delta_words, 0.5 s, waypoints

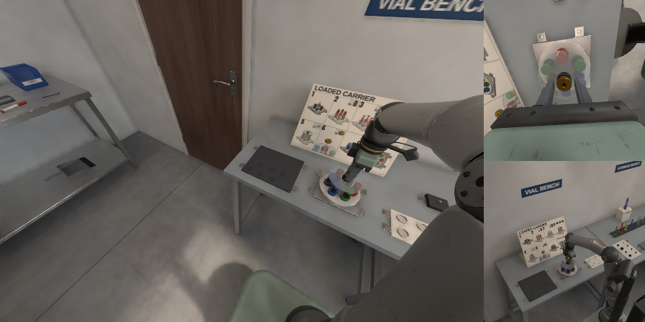R 386 443 363, 1 100 0, -55 1 -83, 39. Base. Camera 558, 0 72 69, 100 0 0

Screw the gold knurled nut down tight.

R right 0 tipaway 0 close 21 B500500500
